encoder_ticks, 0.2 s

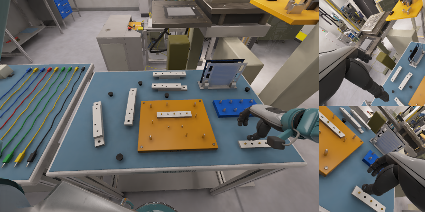R joints 91 61 -88 134 51 -68 60, 457 -181 68, 2 1 -100, 94 34 2, 35, tips 15 22 124, 24 72 125, 6 72 125. L joints 138 2 -46 31 51 -112 22, 561 135 524, 0 0 -100, -100 0 0, 96, tips 15 12 123, 21 -106 124, 4 -106 125. Torso joints 255. Base. Head 18 50. Camera 162 24 445, 61 20 -76, 31 -95 0
3085,2739,1050,3571,2629,1277,2733,35,15,22,124,24,72,125,6,72,125,3620,2065,1523,2396,2628,776,2297,96,15,12,123,21,-106,124,4,-106,125,255,0,0,2048,2252,2616

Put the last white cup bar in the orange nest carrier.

3072,2855,1035,3567,2653,1362,2639,35,16,21,124,24,71,125,6,72,125,3622,2065,1523,2393,2628,777,2295,96,15,12,123,21,-106,124,4,-106,125,255,0,0,2048,2252,2616
